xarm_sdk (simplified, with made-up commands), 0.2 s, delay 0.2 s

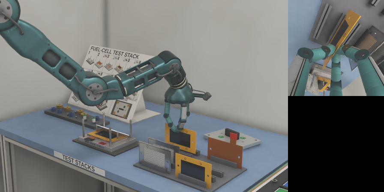R 639 -27 103, -4 2 -100, -95 -31 3, 0, tips 0 -10 151, 6 3 152, -6 3 153. Base. Camera -216 -1256 641, 49 83 -27, 86 -51 0
arm.set_servo_cartesian([639.2, -27.3, 103.2, 178.3, 1.8, -72.2])
arm.set_gripper_position(0)
arm.move_thumb(0.0, -10.2, 151.2)
arm.move_index(5.5, 3.2, 151.5)
arm.move_middle(-5.7, 3.3, 152.6)
base.move(0.0, 0.0, 0.0)

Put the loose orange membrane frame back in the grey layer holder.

arm.set_servo_cartesian([639.3, -26.3, 97.5, 177.7, 1.7, -71.9])
arm.move_thumb(0.0, 0.5, 145.4)
arm.move_index(-9.2, -5.1, 141.4)
arm.move_middle(11.3, -6.1, 141.3)
base.move(0.1, 0.0, 0.0)
